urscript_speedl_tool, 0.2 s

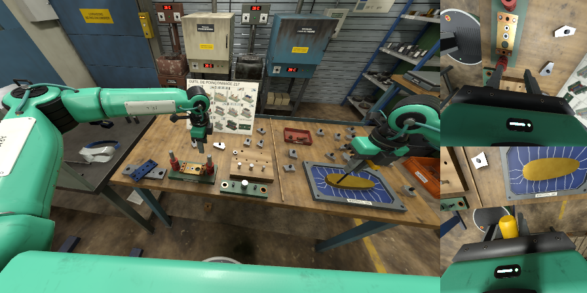R 428 392 278, 0 100 0, 100 0 -6, 19. L -72 444 435, 1 100 0, 15 0 99, 48. Base. Head 3 46. Camera 610, 0 72 70, 100 0 0

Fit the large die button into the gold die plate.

speedl(in_tool([0.000, 0.000, 0.000, 0.00, 0.00, 0.00]), a=5) # right
rq_move(229) # right
speedl(in_tool([-0.175, 0.110, -0.012, 0.00, 0.00, 0.00]), a=5) # left
rq_move(159) # left
set_base([0.000, 0.000, 0.00])
set_head([0.00, 0.00])
